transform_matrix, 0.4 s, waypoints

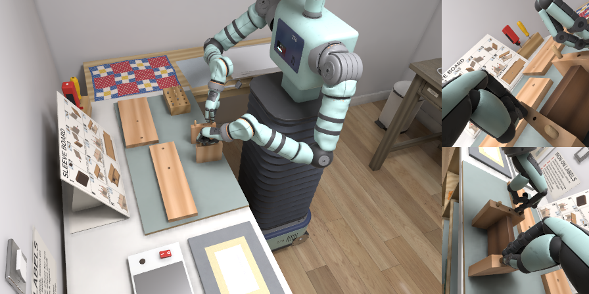R 364 9 987, 0 0 -100, 72 69 0, 0, tips 14 35 104, 20 42 105, 5 46 106. L 436 115 971, 24 -24 -94, -83 45 -33, 0, tips 17 -37 68, 16 -33 101, 5 -37 63. Base. Camera 746 980 1867, -29 -65 -70, -93 36 5
right matrix: -0.695 0.719 0.000 0.364 0.719 0.695 0.002 0.009 0.002 0.001 -1.000 0.987; gripper: 0.000; thumb: 0.014 0.035 0.104; index: 0.020 0.042 0.105; middle: 0.005 0.046 0.106
left matrix: -0.504 -0.830 0.240 0.436 -0.858 0.451 -0.245 0.115 0.095 -0.329 -0.939 0.971; gripper: 0.000; thumb: 0.017 -0.037 0.068; index: 0.016 -0.033 0.101; middle: 0.005 -0.037 0.063
base: 0.000 0.000 0.000

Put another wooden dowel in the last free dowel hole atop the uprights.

right matrix: -0.695 0.719 -0.002 0.365 0.719 0.695 0.002 0.010 0.003 0.000 -1.000 0.985; thumb: 0.013 0.042 0.102; index: 0.019 0.039 0.104; middle: 0.005 0.040 0.104
left matrix: -0.503 -0.831 0.236 0.436 -0.859 0.452 -0.240 0.116 0.093 -0.324 -0.942 0.965; index: 0.014 -0.035 0.101
